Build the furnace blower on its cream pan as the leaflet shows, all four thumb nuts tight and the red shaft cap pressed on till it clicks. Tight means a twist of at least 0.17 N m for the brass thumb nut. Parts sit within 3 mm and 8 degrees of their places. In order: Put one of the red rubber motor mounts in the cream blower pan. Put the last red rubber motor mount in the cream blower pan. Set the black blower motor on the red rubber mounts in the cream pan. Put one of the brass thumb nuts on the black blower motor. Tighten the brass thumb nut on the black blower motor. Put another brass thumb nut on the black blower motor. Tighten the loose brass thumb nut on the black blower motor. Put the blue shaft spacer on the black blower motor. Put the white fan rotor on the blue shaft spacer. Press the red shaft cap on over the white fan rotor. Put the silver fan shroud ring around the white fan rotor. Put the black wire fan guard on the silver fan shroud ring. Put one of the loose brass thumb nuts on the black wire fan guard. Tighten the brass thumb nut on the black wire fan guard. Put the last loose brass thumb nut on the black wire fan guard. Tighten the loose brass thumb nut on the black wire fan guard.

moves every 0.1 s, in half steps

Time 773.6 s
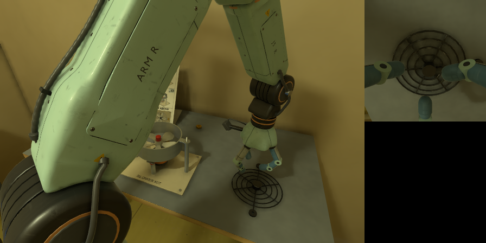C532 R552614368499600500585501552046t500466636i526515633m475514633e505484335

R552570480499512498500t500510498i492495497m507496497
R532562489501508497500t500496504i499499500m501500500
R514548496501504497500t500497500
R504528498t500500496
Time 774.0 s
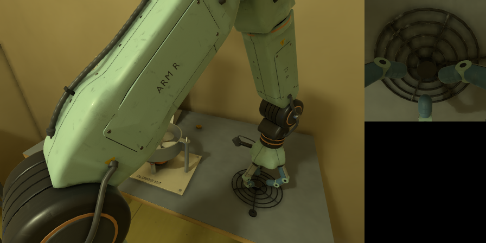C532 R559626366500600500588500548041t500467636i523513632m477514632e515493338

Rt500504496
Rt500502498i497498498m503498498
Rt500507497i488494494m512493494
Rt500501499i501501500m499500500
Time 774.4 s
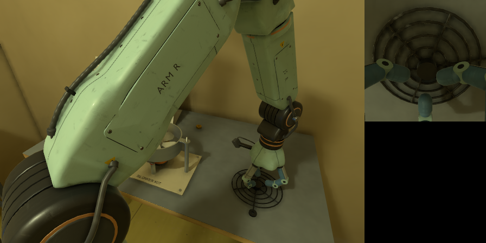C532 R559626366500600500588500548029t500473632i518510629m482510629e516494339

R499504503500502500500
R499508503t500498501
R498510505500502500500
R498510505m499501501
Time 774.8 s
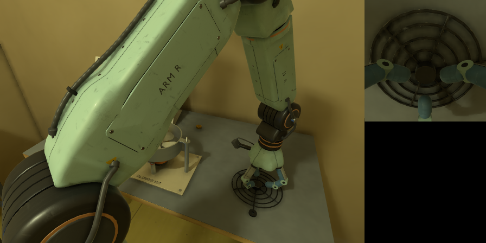C532 R558628367500600500589500546039t500472632i524514632m476513632e516494339

R499510503
R500510500
R499510498
R500508500
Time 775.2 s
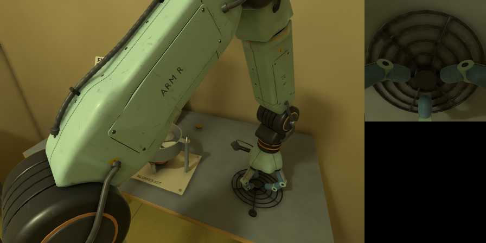C532 R558630367500600500589500546040t500472632i524514632m476514633e517496340

R500508500
R500510500
R500508500
R500506500
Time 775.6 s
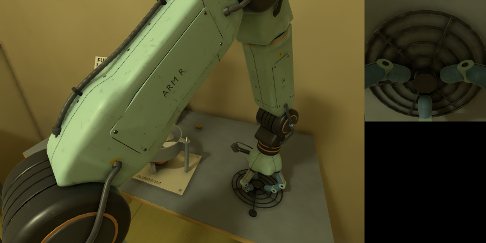C532 R558632367500600500589500546040t500472632i524514632m476514633e518497341

R500504500
R500504500
R500504500
R500504500
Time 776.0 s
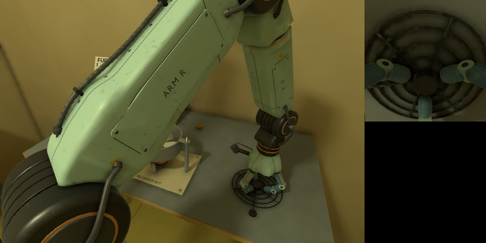C532 R558633367500600500589500546040t500472632i524514632m476514632e518498341

R500504500
R500506500
R500500500
Rt500500501i500500501
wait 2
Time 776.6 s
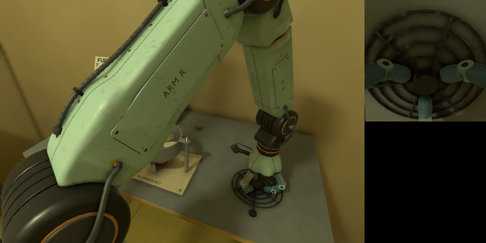C532 R558633367500600500589500546040t500472633i524514633m476514632e518498341

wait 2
Rt500509500i493496500m507496500
Rt500503499i496498499m503498499
Rt500506497i492495496m508495496
Rt500508495i488493492m512493492
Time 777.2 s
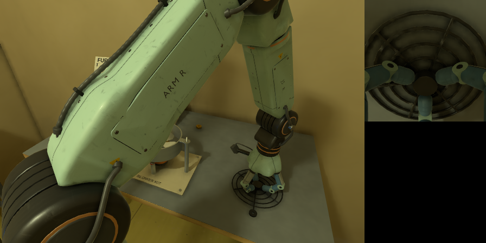C532 R558633367500600500589500546026t500478631i518510631m482510630e518498341

hold
Rt500506498i493496496m507496497
hold
Ri492496496
Rm507496496
Rt500506497
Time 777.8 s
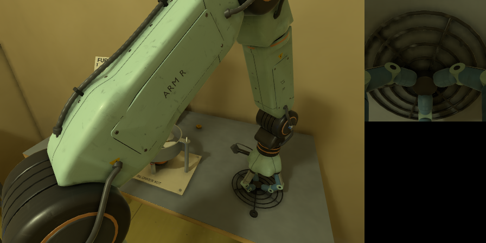C532 R558633367500600500589500546022t500480631i517510630m484509630e518498341

Rm508495495
R498494501i491495495
R498480501
R500460500t500506496
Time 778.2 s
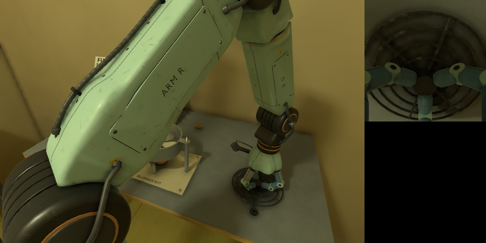C532 R558630367500600500589500546022t500480631i517509631m484509630e517496341

R500436500
R500418500
R496408502498498501500
R489406505498494501500
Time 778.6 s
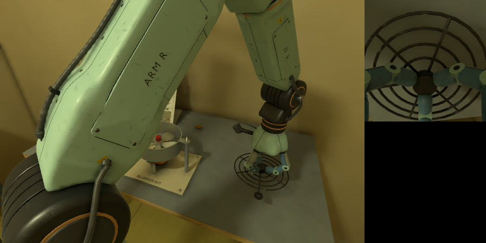C532 R558611367500600500588500547022t500480631i517510631m484509630e510487335

R474408511500484500500
R454414515501474502500
R436428523499464503500
R423444528498456501500
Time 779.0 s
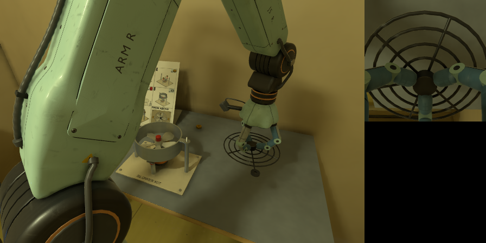C532 R546594371500600500576500566022t500480631i517510631m484509630e497477329

R415464529500452500500
R407474531501448502500
R405484531501446502500
R405490533501446502500
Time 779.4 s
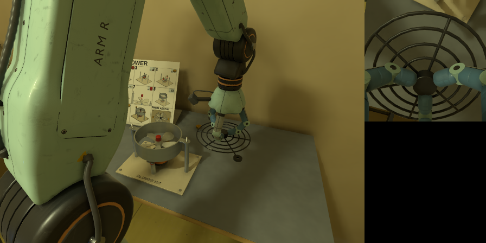C532 R526589377501600500544500590022t500480631i517509631m484509630e485472325

R404494534499446503500
R403496532499446503500
R405496531501444502500
R405498531501444502500
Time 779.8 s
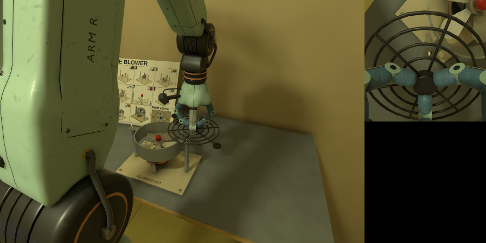C532 R505588384501600500504500600022t500480631i517509631m484509630e478470324

R404500534501446502500
R405504533501448502500
R413510530501452502500
R426516525501458502500
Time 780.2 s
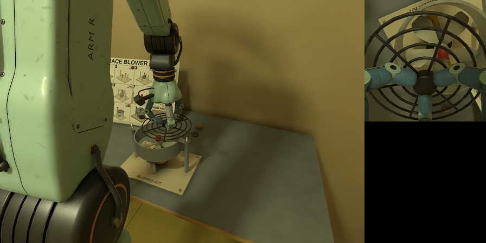C532 R485590390501600500467501594022t500480631i517509631m484509630e474470326

R449522517501470502500
R470522511501482502500
R489512505
R498504501
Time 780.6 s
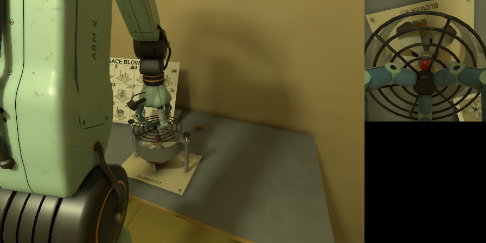C532 R480593392501600500456500590022t500480631i517509631m484509630e472471329

hold
hold
hold
R500504500499502503500
R501506502
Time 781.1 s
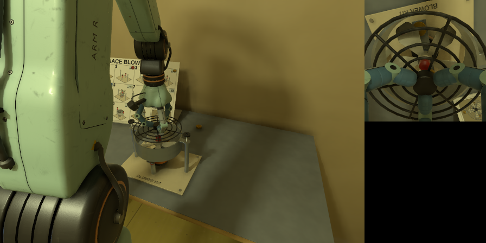C532 R479594392500600500457500590022t500480631i517509631m484509630e472472330

R501506502
R500504500
R500504500
R500504500
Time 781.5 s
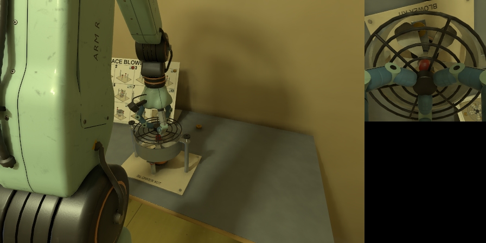C532 R480595392499600500457500590022t500480631i517509631m484509630e473472331

R500506500
R500506500
R500506500
R499506498
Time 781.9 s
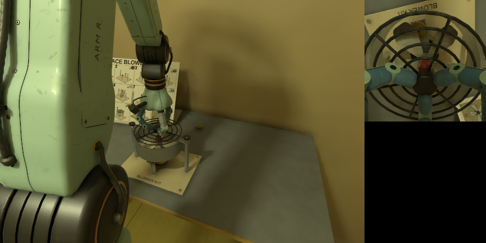C532 R480596393499600500457500590022t500480631i517509631m484509630e473473332

R499508498
R500508500
R500508500t500506497i490496494m509495495
R500506500
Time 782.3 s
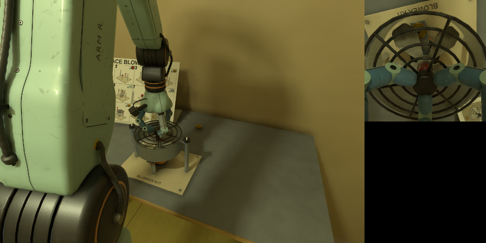C532 R480598392499600500457500590022t500480631i517510631m484509630e473473333

R500506500
R500504500
R500504500
R500504500
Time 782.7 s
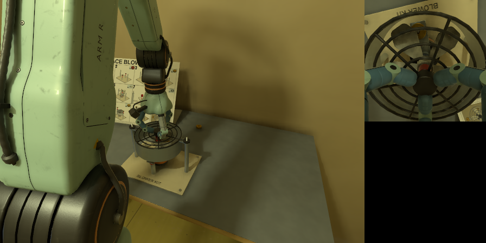C532 R480599392499600500457500590022t500480631i516510631m484509630e473473334

R500500500
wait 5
Rt500505498i492496496m507496496
Rt500502499i497498498m503498498
Rt500499500i501500500m499500500
Rt500497500i502502500m497501500
Rt500495500i504503500m496502500
Rt500493501i506504501m494504501
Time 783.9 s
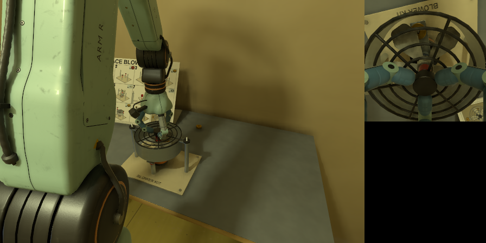C532 R480599392499600500457500590028t500477631i519511631m481510630e473473334

hold
Rt500497501m496503502
hold
Ri501500501
Rt500502499i497498499m503498499
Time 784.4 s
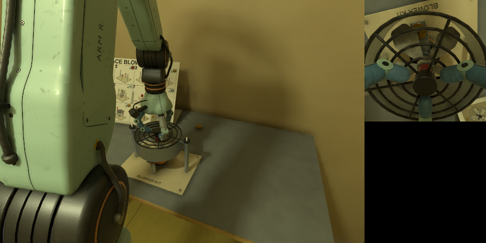C532 R480599392499600500457500590039t500472632i524514632m477514632e473473334

Rt500505498i492495497m507496497
Rt500500501i501500501m499501501
R500496500t500498501i503502501
R500492500
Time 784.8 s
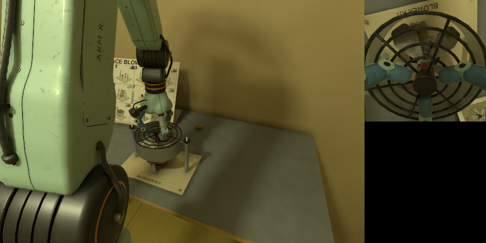C532 R480599392499600500457500590037t500473632i523513632m477514632e473473334

R500492500
Rm499500500
hold
hold
R505480507500496500500
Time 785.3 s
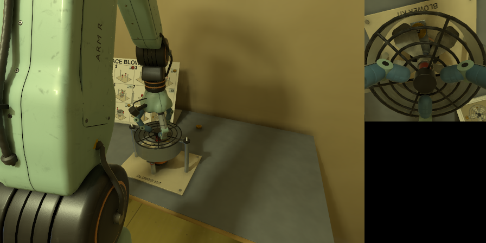C532 R480598392499600500457500590040t500472632i524514632m476514633e473473333

R511462517500492500500
R524464536500482500500
R536478554500472500500
R543496566500466500500
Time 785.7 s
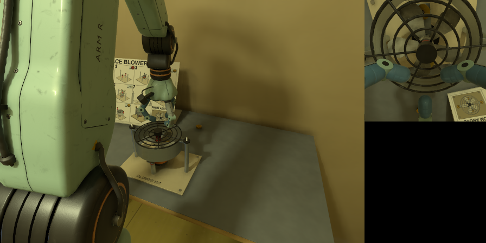C532 R484591400499600500445500584040t500472632i524514632m476514633e474474334

R547510569502464499500
R547520571502464499500
R547526569502464499500
R547528569502464499500
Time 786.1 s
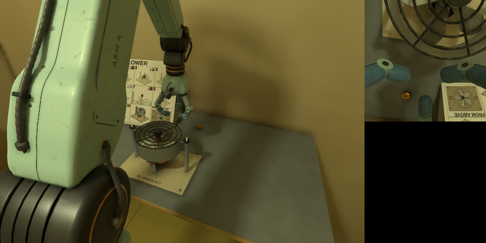C532 R494594415499600499425500566040t500472632i524514632m476514633e479482347

R547528569502464499500
R547528569502464499500
R547530569502464499500
R547534569502464499500
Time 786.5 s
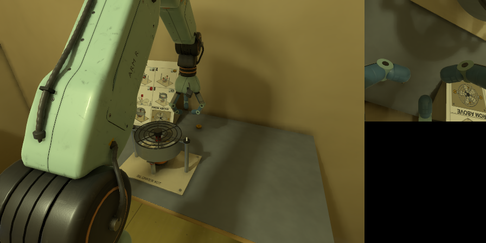C532 R505600431499600499409500543040t500472632i524514632m476514633e485494360

R545540570504464498500
R544554568504466498500
R542566565502468499500
R535574553502474499500
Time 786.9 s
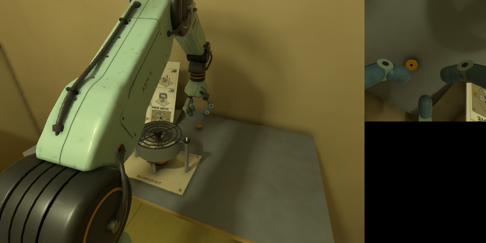C532 R514611446500600499402500518040t500472632i524514632m476514633e490512371

R524578537502482499500
R513568521502490499500
R506554508504494498500
R501528502
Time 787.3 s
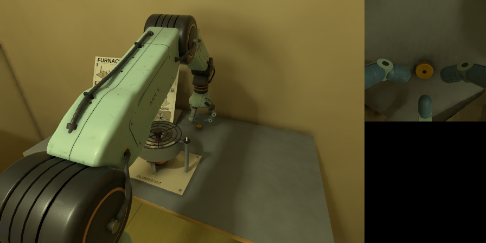C532 R518626451500600500400500508040t500472632i524514632m476514633e493526377

R500510500
hold
R500500500
R500500500
R500504500
